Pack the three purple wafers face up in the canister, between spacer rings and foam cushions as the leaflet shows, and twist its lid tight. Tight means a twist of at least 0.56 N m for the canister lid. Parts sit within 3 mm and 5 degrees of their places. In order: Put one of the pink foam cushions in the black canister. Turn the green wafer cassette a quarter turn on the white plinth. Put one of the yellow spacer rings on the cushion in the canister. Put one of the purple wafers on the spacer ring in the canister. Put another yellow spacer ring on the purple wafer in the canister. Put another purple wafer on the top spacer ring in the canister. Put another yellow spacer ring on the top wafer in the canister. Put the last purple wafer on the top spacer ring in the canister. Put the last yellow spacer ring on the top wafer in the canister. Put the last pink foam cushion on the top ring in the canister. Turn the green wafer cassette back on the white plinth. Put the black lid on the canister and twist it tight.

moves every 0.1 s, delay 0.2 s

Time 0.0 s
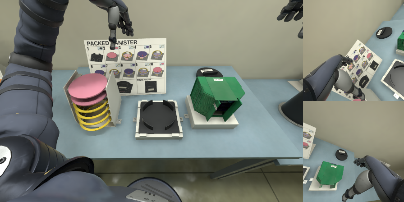C549 R579522327500600500536500593096t515488623i521606624m504606625r487607622l472604602e617526266 L476543359500600500464500407096t515512623i521394624m504394625r487393622l472396602e411551332 E521550

hold
B500500502
B500500507
B500500514
B500500521
L498500500 B500500528
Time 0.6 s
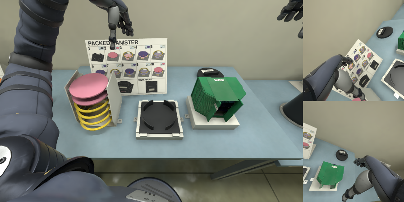C549 R579522327500600500536500593096t515488623i521606624m504606625r487607622l472604602e617526265 L476543359500600500464500407096t515512623i521394624m504394625r487393622l472396602e411551333 E521550

B500500534
B500500540
R499500500 B500500546
B500500552
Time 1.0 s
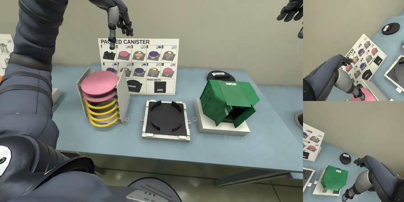C549 R579522328500600500536500593096t515488623i521606624m504606625r487607622l472604602e618526264 L476543359500600500464500407096t515512623i521394624m504394625r487393622l472396602e412551333 E521550

B500500557
R498499500 B500500562
L499500499 B500500567
B500500571
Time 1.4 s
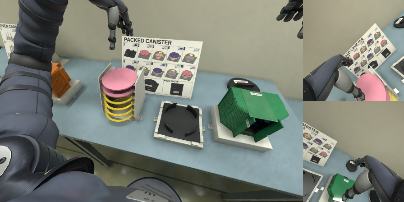C549 R579522328500600500536500593096t515488623i521606624m504606625r487607622l472604602e618526263 L476543359500600500464500407096t515512623i521394624m504394625r487393622l472396602e413551334 E521550

R500500500 B500500574
L499500500 B500500577
R500500500 B500500580
B500500583
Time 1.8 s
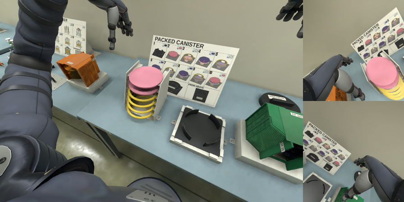C549 R579522328500600500536500593096t515488623i521606624m504606625r487607622l472604602e618526263 L476543359500600500464500407096t515512623i521394624m504394625r487393622l472396602e414551334 E521550

B500500584
B500500585
B500500585
L500499499 B500500586
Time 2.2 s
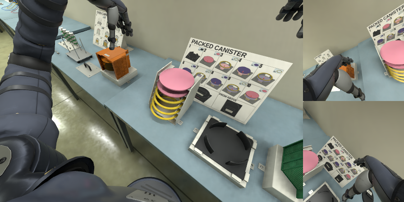C549 R579522328500600500536500593096t515488623i521606624m504606625r487607622l472604602e618526262 L476543359500600500464500407096t515512623i521394624m504394625r487393622l472396602e414551334 E521550

B500500585
B500500584
B500500581
B500500579
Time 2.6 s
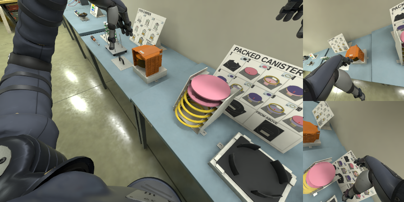C549 R579522328500600500536500593096t515488623i521606624m504606625r487607622l472604602e618526262 L476543359500600500464500407096t515512623i521394624m504394625r487393622l472396602e414551334 E521550

B500500576
B500500573
B500500569
B500500565
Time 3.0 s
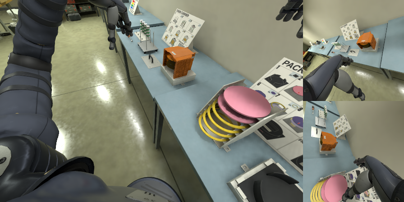C549 R579522328500600500536500593096t515488623i521606624m504606625r487607622l472604602e618526263 L476543359500600500464500407096t515512623i521394624m504394625r487393622l472396602e413551334 E521550

B500500560
B500500554
R501500499 L501500500 B500500549
B500500543
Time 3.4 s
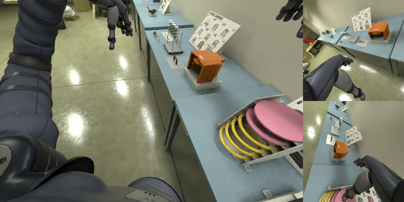C549 R579522328500600500536500593096t515488623i521606624m504606625r487607622l472604602e618526264 L476543359500600500464500407096t515512623i521394624m504394625r487393622l472396602e413551333 E521550

R501500499 B500500537
B500500530
L501499499 B500500524
L502499499 B500500517
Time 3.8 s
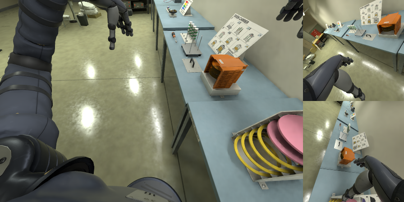C549 R579522328500600500536500593096t515488623i521606624m504606625r487607622l472604602e618526265 L476543359500600500464500407096t515512623i521394624m504394625r487393622l472396602e412551333 E521550

R502500499 L502500500 B500500511
B499500503
B494500495
B486500484
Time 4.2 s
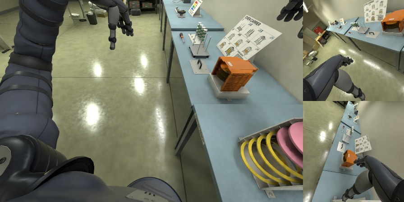C549 R579522328500600500536500593096t515488623i521606624m504606625r487607622l472604602e618526266 L476543359500600500464500407096t515512623i521394624m504394625r487393622l472396602e411551332 E521550

R499499497 B476501473
R499498495 L501497495 B466501463
R501498494 B458502456
L500498497 B450502448
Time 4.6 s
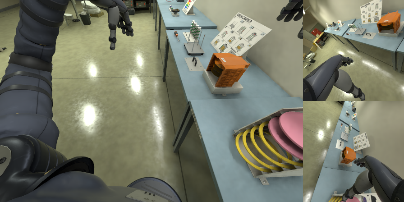C550 R579522327500600499536501593096t515488623i521606624m504606625r487607622l472604602e617526268 L476543359500600499464499407096t515512623i521394624m504394625r487393622l472396602e410551331 E521550

B444503441
L499500499 B439504435
B435504431
R500499498 B432504430
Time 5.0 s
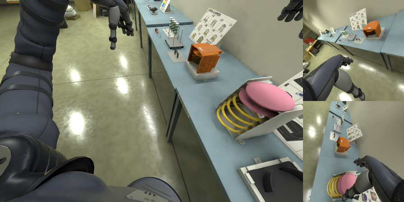C549 R579522327500600500536500593096t515488623i521606624m504606625r487607622l472604602e617526271 L476543359500600500464500407096t515512623i521394624m504394625r487393622l472396602e409551333 E521550

B430505428
L499500499 B431505427
B433505431
L499500501 B436504435
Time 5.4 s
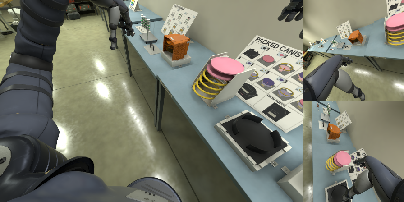C549 R579522327500600500536500593096t515488623i521606624m504606625r487607622l472604602e618526273 L477543359500600500464500407096t515512623i521394624m504394625r487393622l472396602e409551333 E521550

B440504439
B446503444
B453503451
B461502460
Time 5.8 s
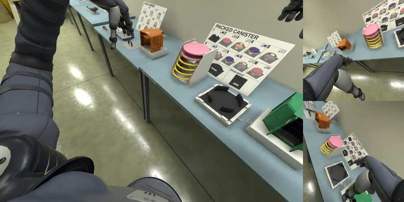C549 R579522327500600500536500593096t515488623i521606624m504606625r487607622l472604602e618526271 L477543359500600500464500407096t515512623i521394624m504394625r487393622l472396602e410551333 E521550

R499501503 B470502470
L499501503 B479501480
R499501504 B489501490
R499501504 L498501502
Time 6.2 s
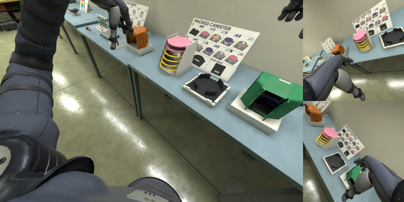C549 R579522327500600500536500593096t515488623i521606624m504606625r487607622l472604602e618526268 L477543359500600500464500407096t515512623i521394624m504394625r487393622l472396602e411551333 E521550

hold
hold
hold
hold
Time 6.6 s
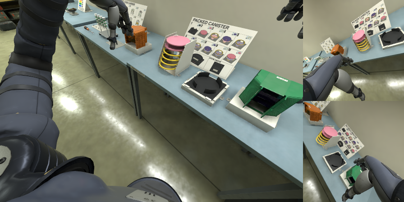C549 R579522328500600500536500593096t515488623i521606624m504606625r487607622l472604602e618526265 L476543359500600500464500407096t515512623i521394624m504394625r487393622l472396602e411551332 E521550

hold
hold
hold
B500500500 E492497
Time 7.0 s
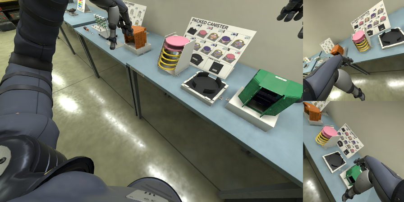C549 R579522328500600500536500593096t515488623i521606624m504606625r487607622l472604602e617526266 L476543359500600500464500407096t515512623i521394624m504394625r487393622l472396602e411551332 E521550

E468490
E435481
E405472
E388466
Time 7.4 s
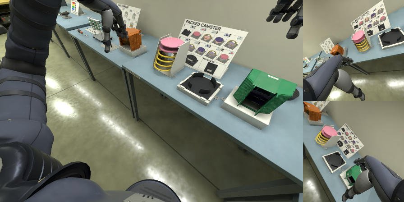C548 R572522332500600500530500595096t515488623i521606624m504606625r487607622l472604602e615526274 L468543357500600500470500405096t515512623i521394624m504394625r487393622l472396602e404552325 E517548

E389466
E409472
E442483
hold
